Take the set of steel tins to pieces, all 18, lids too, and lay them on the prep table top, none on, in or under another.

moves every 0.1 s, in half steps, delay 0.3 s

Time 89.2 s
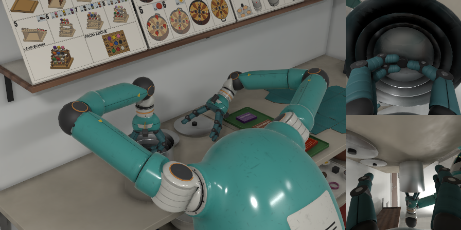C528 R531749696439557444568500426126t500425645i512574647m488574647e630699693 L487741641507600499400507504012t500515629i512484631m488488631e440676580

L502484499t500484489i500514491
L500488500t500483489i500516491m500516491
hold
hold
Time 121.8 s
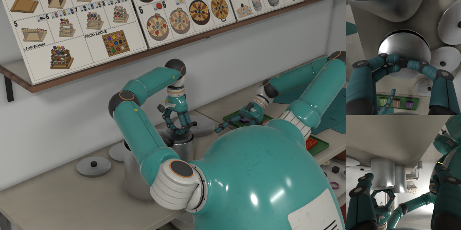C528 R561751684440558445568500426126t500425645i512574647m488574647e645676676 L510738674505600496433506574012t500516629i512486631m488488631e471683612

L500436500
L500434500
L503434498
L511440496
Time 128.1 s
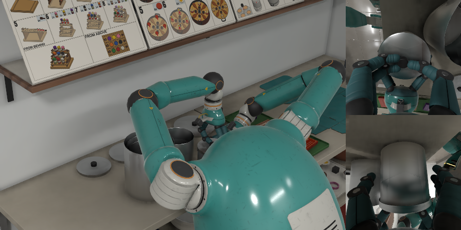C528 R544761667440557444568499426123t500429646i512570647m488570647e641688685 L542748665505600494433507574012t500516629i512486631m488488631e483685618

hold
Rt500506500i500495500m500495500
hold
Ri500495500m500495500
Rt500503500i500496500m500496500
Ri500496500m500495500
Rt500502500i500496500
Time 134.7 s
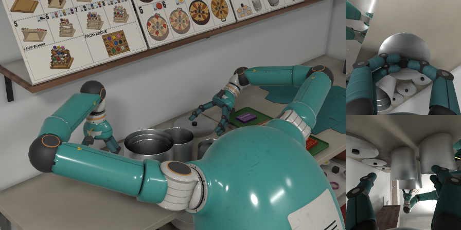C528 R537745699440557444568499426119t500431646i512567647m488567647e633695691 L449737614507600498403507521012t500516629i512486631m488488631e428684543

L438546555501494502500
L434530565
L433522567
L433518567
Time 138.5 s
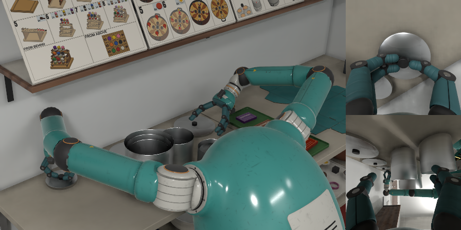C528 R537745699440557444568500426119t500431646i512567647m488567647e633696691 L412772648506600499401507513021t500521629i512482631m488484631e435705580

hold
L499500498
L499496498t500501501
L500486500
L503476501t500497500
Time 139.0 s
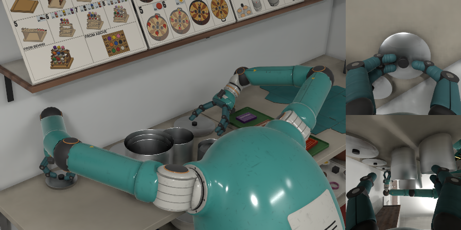C528 R537745699440557444568500426119t500431646i512567647m488567647e633696691 L411772648506600499401506513029t500525629i512479631m488479631e435705580

L503466501
L500460500
L500470500t500498500
L500486500
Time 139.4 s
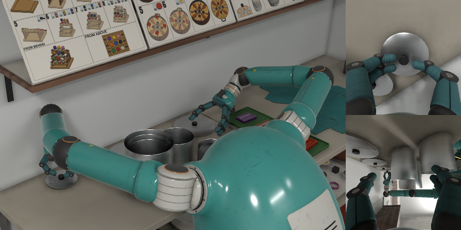C528 R537745699440557444568500426119t500431646i512567647m488567647e633696691 L412767648506600499401506513028t500524630i512479631m488479631e435703579

hold
hold
L512496488500502500500
L525492476500506500500
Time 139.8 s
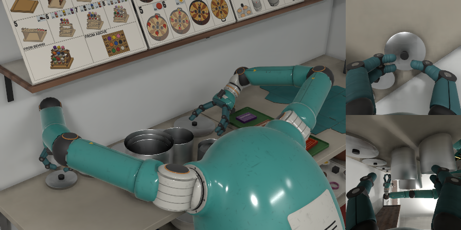C528 R537745699440557444568500426119t500431646i512567647m488567647e633696691 L412763648506600499401506513026t500522630i512479631m488479631e434701579

L538484459500510500500
L550478447499512498500
L560474437499514498500
L568472430499516498500
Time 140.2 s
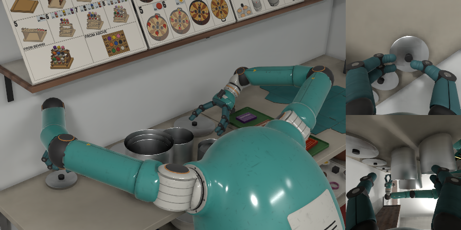C528 R537745699440557444568500426119t500431646i512567647m488567647e633696691 L417761643506600498402506517026t500522630i512479631m488479631e431699571

L569470429499518498500
L569468429499518498500
L568458434499518498500
L564446444499518498500e502466452
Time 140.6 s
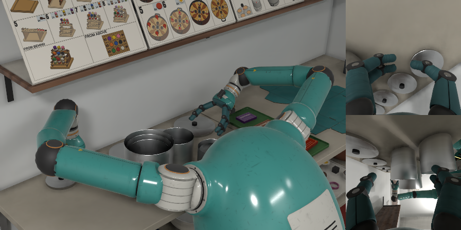C528 R537745699440557444568500426119t500431646i512567647m488567647e633696691 L431755629506600498404506529026t500522630i512479631m488479631e427694555

L560432455499518498500
L559422465499518498500
L556418474499518498500
L554416477499518498500
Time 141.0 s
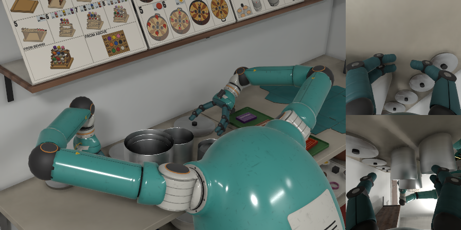C528 R537745699440557444568500426119t500431646i512567647m488567647e633695691 L445744616505600497409506541026t500522630i512479631m488479631e428687544

L559416482499518498500
L567424491499518498500
L578442507499520498500e515464545
L588464523497520499500
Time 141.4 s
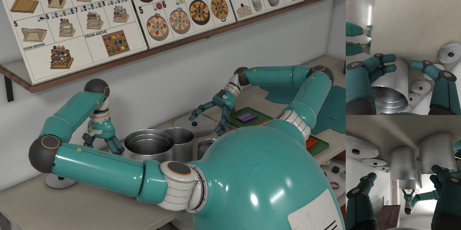C528 R537745699440557444568500426119t500431646i512567647m488567647e633695691 L457726611505600497416506553026t500522630i512479631m488479631e429680543

L593482536499518498500
L593496543499516498500
L584500541500516500500
L573500538502514499500
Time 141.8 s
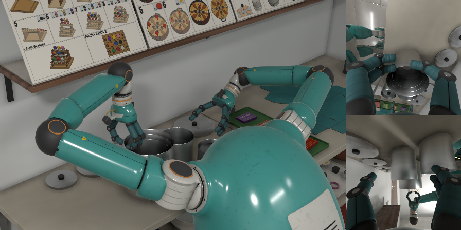C528 R537745699440557444568500426119t500431646i512567647m488567647e633695691 L476717615505600495424507565026t500522630i512479631m488479631e433673556

L557500529501510497500e526488552
L540502521499508498500
L521500511
L506500503
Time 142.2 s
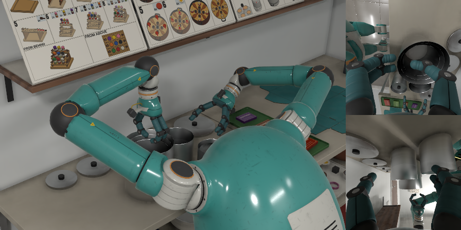C528 R537745699440557444568500426119t500431646i512567647m488567647e633695691 L492717623505600494431507572026t500522630i512479631m488479631e439671572

hold
L500500500
hold
B500497500
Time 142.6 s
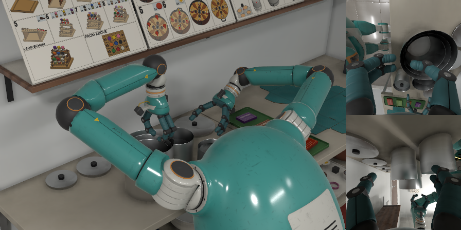C528 R537745699440557444568500426119t500431646i512567647m488567647e633695691 L495717624505600494433508574026t500522630i512479631m488479631e440670575

B500491500
B500484500
B500477500
B500473500
B500469500
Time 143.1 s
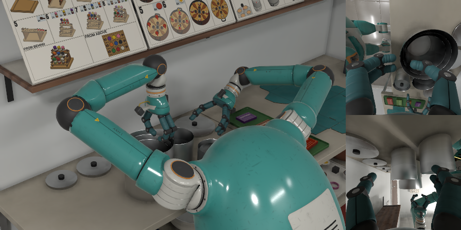C528 R538745700440557444568500426119t500431646i512567647m488567647e636695693 L496717626505600494433508574026t500522630i512479631m488479631e443670577

B500467500
B500466500
B500466500
B500467501
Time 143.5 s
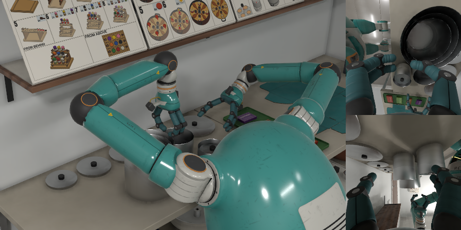C528 R548745708440557444568500426119t500431646i512567647m488567647e646695702 L506717634505600494433508574026t500522630i512479631m488479631e452670586

B500470501
B500474500
B500479500
B500485500
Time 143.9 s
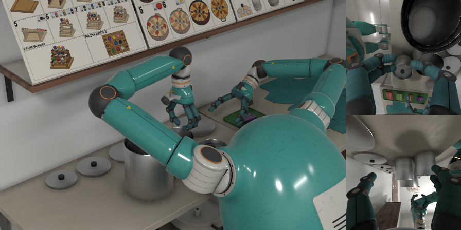C528 R558745719440557444568500426119t500431646i512567647m488567647e656695712 L516717644505600494433508573026t500522630i512479631m488479631e463670595

B500492500
hold
hold
hold
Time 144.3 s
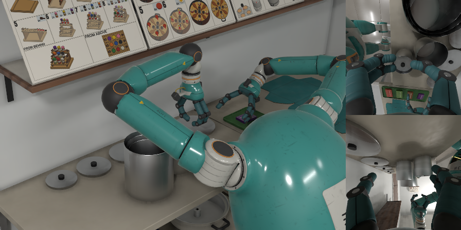C528 R565745724440557444568500426119t500431646i512567647m488567647e661695717 L523717650505600494433508573026t500522630i512479631m488479631e468670600

hold
hold
hold
hold
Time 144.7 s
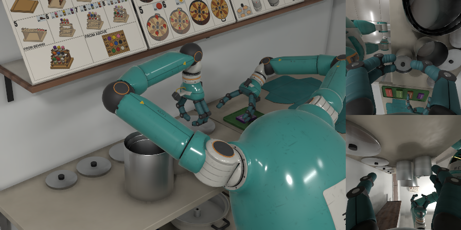C528 R564745724440557444568500426119t500431646i512567647m488567647e661695717 L522717650505600494433508573026t500522630i512479631m488479631e468670600

Lt500501501i500499501m500499501
Lt500510509i500491509m500490509
Lt500528517i500472516m500472516
Lt500544515i500457515m500457515
Lt500539508i500461508m500461508
Lt500527500
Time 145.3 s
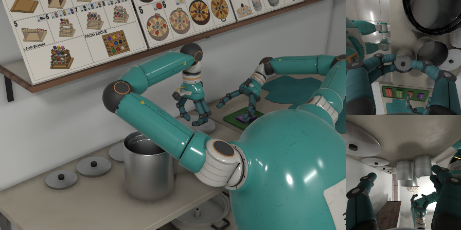C528 R565745724440557444568500426119t500431646i512567647m488567647e661695717 L523717650505600494433508573036t500527635i512474636m488474636e468670600

Lt500514498i500486498m500486498
hold
Lt500503499
L504502502t500493500i500506500m500507500
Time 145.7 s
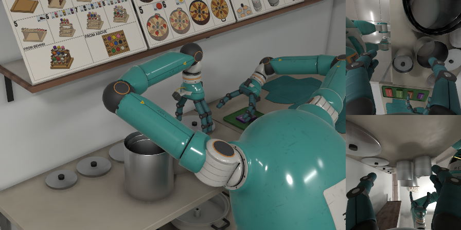C528 R565745724440557444568500426119t500431646i512567647m488567647e661695717 L523717650505600494433508573122t500571647i512432648m488432648e468670600

L510504508t500488500i500512500m500512500
L518506515t500489500m500512500
L528510520t500491499i500510499m500510499
L534514526t500493499i500510499m500511499
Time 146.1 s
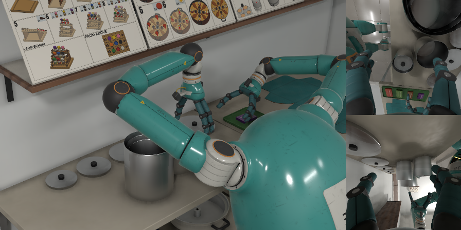C528 R565745724440557444568500426119t500431646i512567647m488567647e661695717 L523717650505600494433508573124t500571646i512430647m488431647e469670601

L539516530t500494500i500510500m500511500
L543518533t500494500i500511500m500512500
L546518535t500493500i500512500m500513500
L543522533t500492500i500511500m500512500
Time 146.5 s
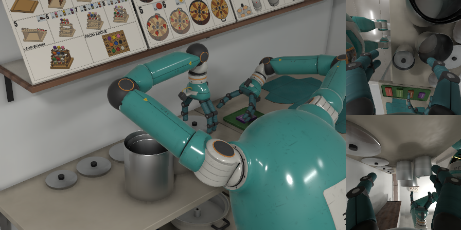C528 R565745724440557444568500426119t500431646i512567647m488567647e661695717 L529720655505600494433508574097t500559646i512444647m488445646e473671609

L535532528t500492500i500512500m500512500
L526542520t500492500i500512500m500512500
L512544509t500491500i500512500m500512500
L504542502t500491500i500512500m500512500
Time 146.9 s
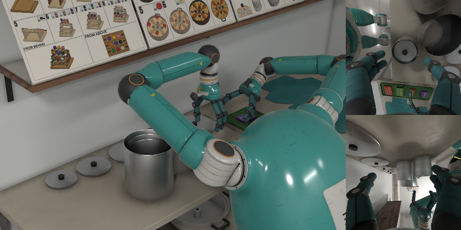C528 R565745724440557444568500426119t500431646i512567647m488567647e661695717 L539724662505600494433508573076t500551646i512457647m488459646e479673619

L500534500t500491500i500512500m500512500
L500522500t500488500i500511500m500505500
L500510500t500488500i500506500m500505500
Lt500488500i500504500
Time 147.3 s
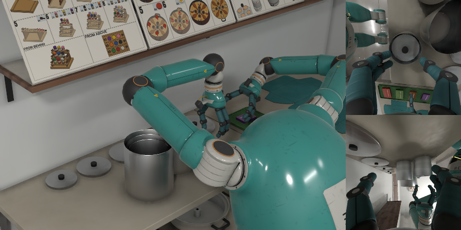C528 R564745724440557444568500426119t500431646i512567647m488567647e661695717 L541734664505600494433508573053t500541646i512470647m488473647e480677621

Lt500494500m500501500
Lt500491497i500509498m500509498
Lt500495500i500501500m500501500
Lt500490497i500507498m500507498
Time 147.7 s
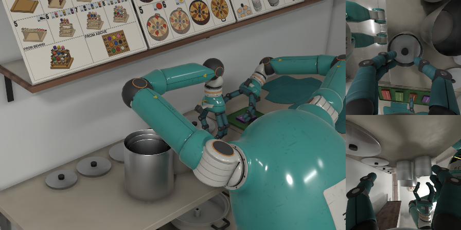C528 R565745724440557444568500426119t500431646i512567647m488567647e661695717 L541736664505600494433508573032t500528646i512478647m488479647e480678621

Lt500501501i500497501m500497501
Lt500500501
L500504500
L500510500
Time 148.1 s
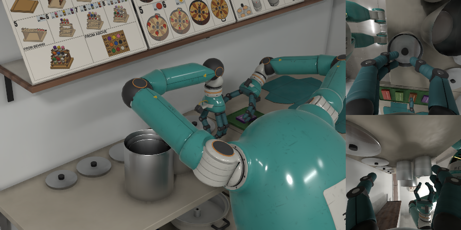C528 R565745724440557444568500426119t500431646i512567647m488567647e661695717 L541736664505600494433508573019t500520644i512484646m488483646e480678621

L498518501501500502500
L497528499i500499500
L499534498
L500536500502500499500
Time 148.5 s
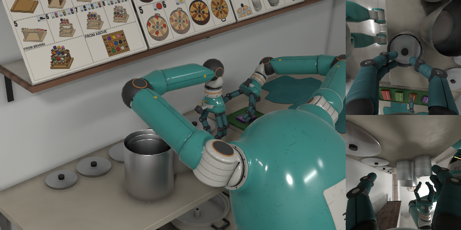C528 R565745724440557444568500426119t500431646i512567647m488567647e661695717 L541737664505600494433507573024t500521646i512480647m488480647e479679622

L498534501
L498526501
L500518500
hold
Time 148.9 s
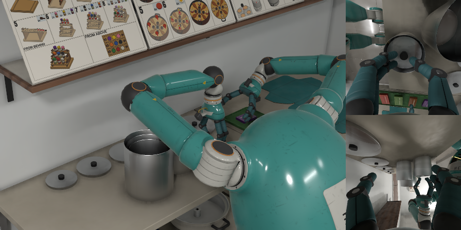C528 R565745724440557444568500426119t500431646i512567647m488567647e661695717 L541744664504600495433507574024t500521646i512480647m488480647e478683622

hold
hold
hold
hold
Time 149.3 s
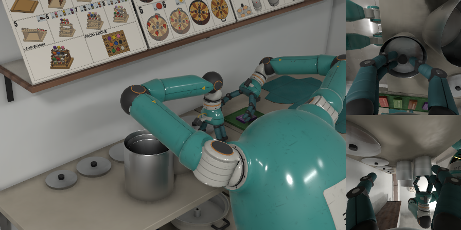C528 R565745724440557444568500426119t500431646i512567647m488567647e661695717 L541747664504600495433506574025t500522645i512480647m488480647e478684622

L500502500
hold
Lt500501500
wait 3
Lt500495500i500506500m500505500
hold
Lm500505500
Lt500495500i500506500m500505500
Lt500495500i500506500m500501500
L500504500t500499500i500506500
Lt500497499i500503499m500504499
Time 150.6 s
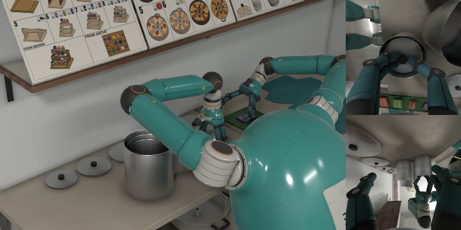C528 R565745724440557444568500426119t500431646i512567647m488567647e661695717 L541747664504600496433506574016t500518646i512485647m488484647e478684622

Lt500493497i500505497m500508497
Lt500489495i500508495m500510496
Lt500489495
L500502500t500489496i500508497m500509497
hold
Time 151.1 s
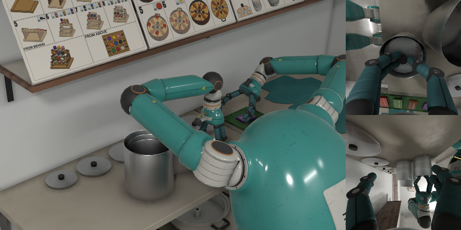C528 R565745724440557444568500426119t500431646i512567647m488567647e661695717 L541747664504600496433506574012t500516645i512488646m488485646e478684622

L500504500
hold
hold
hold
Lt500485494i500512495m500513495
Lt500477488i500519491m500520491
L502502499t500474486i500521490m500522490
hold
Lt500475487
L500502500i500519491
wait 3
L500500500
L500496500
L500494500
L500492500
L500488500
L500488500
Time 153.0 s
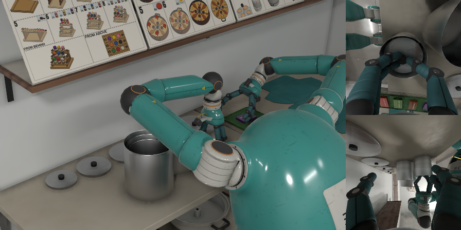C528 R565745724440557444568500426119t500431646i512567647m488567647e661695717 L541747664505600495433507574010t500515645i512489646m488486646e478684622

L500490500
L500488500
L500490500
L500494500
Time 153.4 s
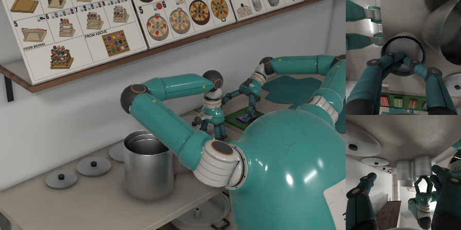C528 R565745724440557444568500426119t500431646i512567647m488567647e661695717 L541745664505600495433507574001t500509642i512494644m488488646e478683622

L500494500
hold
hold
hold
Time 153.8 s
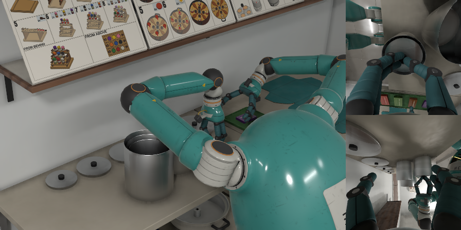C528 R565745724440557444568500426119t500431646i512567647m488567647e661695717 L541744664505600495433506574001t500509642i512494644m488488646e478682622

L500488500
L500476500
L500462500
L500452500
L500442500
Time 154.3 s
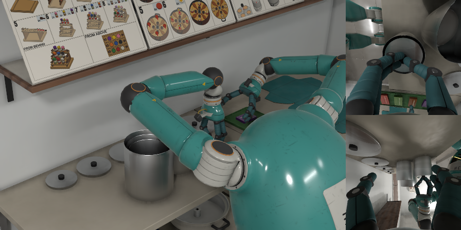C528 R564745724440557444568500426119t500431646i512567647m488567647e661695717 L541742664505600495433507574001t500509642i512494644m488488646e478681622

L500440500
L502438499
L500438500
L499436503
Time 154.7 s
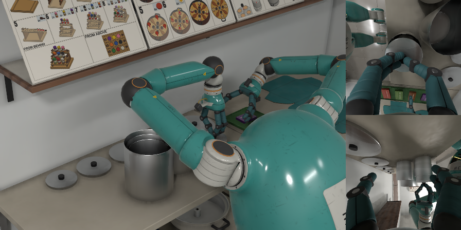C528 R564745724440557444568500426119t500431646i512567647m488567647e661695717 L541730664505600495433506574001t500509642i512494644m488488646e480675620

L497440506
L495456524
L490474543
L487488557
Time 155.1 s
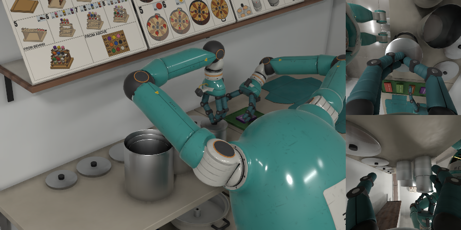C528 R565745724440557444568500426119t500431646i512567647m488567647e661695717 L540717665505600495433507574000t500509642i512494644m488488646e482669619

L485494558
L485498558
L485498558
L484498560
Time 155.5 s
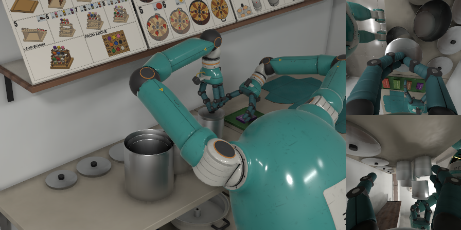C528 R564745724440557444568500426119t500431646i512567647m488567647e661695717 L538714676505600495433507574000t500509642i512494644m488488646e487669624

L484500560
L486506555
L487516549
L493536532
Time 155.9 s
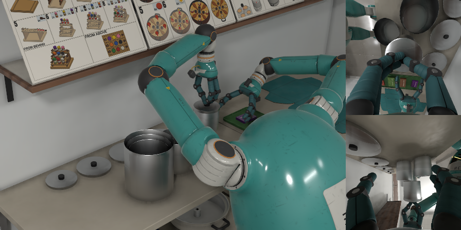C528 R564745724440557444568500426119t500431646i512567647m488567647e661695717 L534714689505600495433507574000t500509642i512494644m488488646e493671630

L498552513
L498558501
L500558500
L500558500
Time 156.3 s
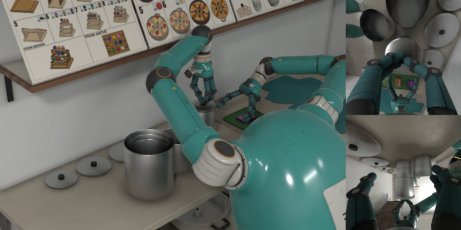C528 R565745724440557444568500426119t500431646i512567647m488567647e661695717 L533722696505600495433507574000t500509642i512494644m488488646e496676634

L502558499
L500554500
L500548500
L500536500
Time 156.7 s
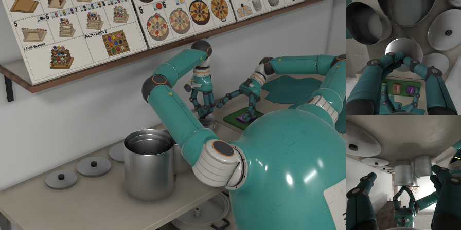C528 R565745724440557444568500426119t500431646i512567647m488567647e661695717 L533735696504600495433506574000t500509642i512494644m488488646e493683634

L502524499
L502510499
L500502500
hold
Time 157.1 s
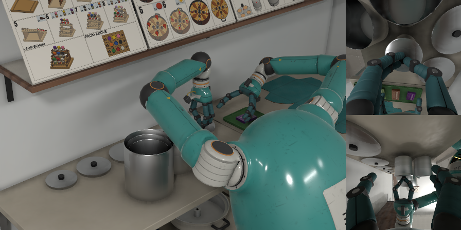C528 R564745724440557444568500426119t500431646i512567647m488567647e661695717 L533744696505600495433507574000t500509642i512494644m488488646e492687634

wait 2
L500500500
L500502500
L500504500
L502506499
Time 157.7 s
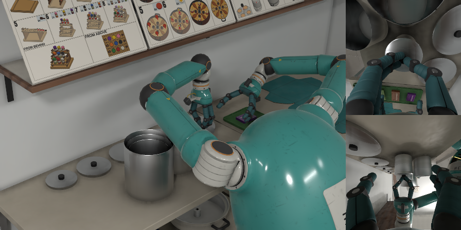C528 R565745724440557444568500426119t500431646i512567647m488567647e661695717 L533744696505600495433507574000t500509642i512494644m488488646e492688635

L502506499
L499506498
L499506498
L500506500
